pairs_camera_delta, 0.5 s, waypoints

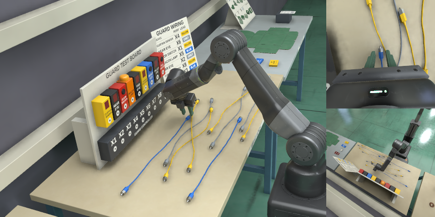R 115 18 1838, 26 65 71, 88 13 -45, 30. Base. Camera 914, -10 -88 -46

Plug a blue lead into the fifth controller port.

position x=-5 y=+12 z=+9 rotation rx=+0.0 ry=+0.1 rz=+0.1 | base forward=+0 left=+0 turn_left=+0.0
